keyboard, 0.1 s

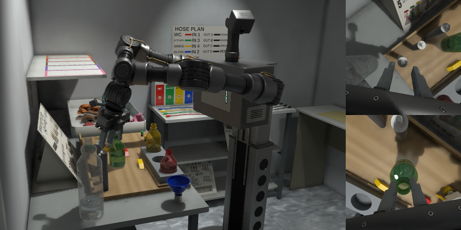R -241 533 1426, -3 100 -6, -90 0 44, 27. L -242 469 1196, -27 95 16, 52 0 86, 35. Base. Camera 695, 1 29 96, 100 -2 0

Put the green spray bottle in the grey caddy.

R> r5 x6
